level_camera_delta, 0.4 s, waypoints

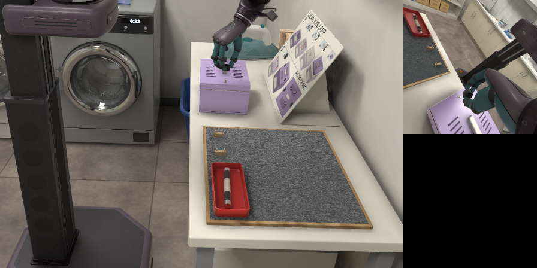R 107 519 1330, 0 100 0, -83 0 -55, 17, tips 14 31 124, 23 63 125, 6 64 125, -10 43 56, -22 42 51. Base. Camera 685, 3 50 86, 100 -5 0

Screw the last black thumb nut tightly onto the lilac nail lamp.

R500506500500498500485t501518494i498490497m500490496r500500500l500500500 B500500500
